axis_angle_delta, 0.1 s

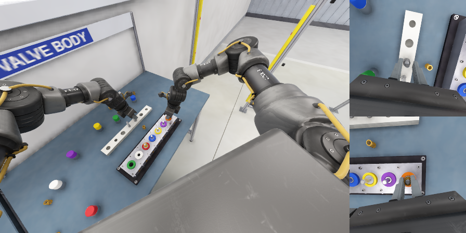R 535 -183 72, 19 19 -96, 71 -71 0, 16. L 630 14 65, 14 -24 -96, -86 -50 0, 26. Base. Camera 118 -32 655, 54 -26 -80, -43 -90 0

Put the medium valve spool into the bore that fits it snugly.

right position: 0.0 0.0 0.0; rotation: -0.45 -0.83 0.31 0.1; gripper: 0.0
left position: 0.0 0.0 0.0; rotation: -0.41 -0.77 0.50 0.1
base: 0.0 0.0 0.0
